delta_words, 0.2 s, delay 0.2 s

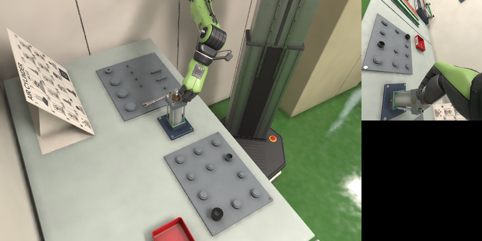R 39 721 704, -38 92 11, -20 4 -98, 0, tips 15 36 123, 16 57 125, 7 45 63, -10 43 56. Base. Camera 881, 2 77 64, 100 -3 0

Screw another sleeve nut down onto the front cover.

R left 1 away 1 tipnear 2 cw 15 tipright 6t501509497i502489496m500500500r500500500 B500500500
